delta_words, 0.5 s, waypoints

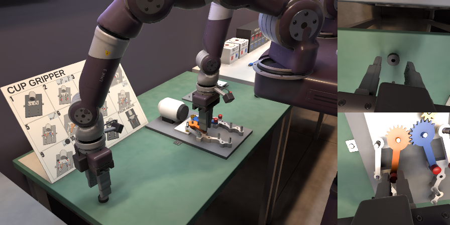R 112 512 865, -1 100 0, 61 1 79, 14. L -190 516 578, 1 100 0, -70 0 71, 44. Base. Camera 571, -1 47 88, 100 2 0

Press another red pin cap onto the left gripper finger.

R down 6 close 14 L right 0 open 1 B500500500
